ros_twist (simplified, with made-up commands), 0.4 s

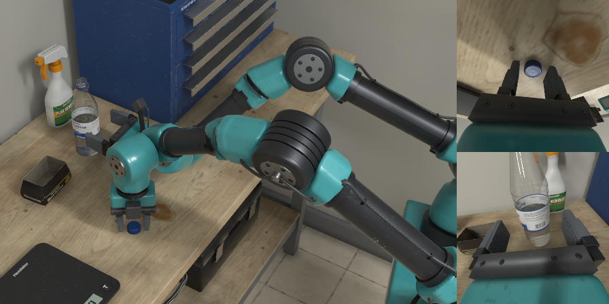R 896 -19 91, 99 -15 1, -15 -99 1, 94. L 729 181 25, 1 0 -100, -90 -44 -1, 45. Camera 249 1160 1172, 20 -73 -65, -95 -32 6

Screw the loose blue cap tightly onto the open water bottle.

right_twist: {linear: {x: 0.114, y: -0.019, z: 0.001}, angular: {x: 0.02, y: -0.01, z: 0.00}}
right_gripper: {position: 0.090}
left_twist: {linear: {x: 0.001, y: 0.000, z: -0.025}, angular: {x: 0.00, y: 0.01, z: 0.00}}
left_gripper: {position: 0.045}
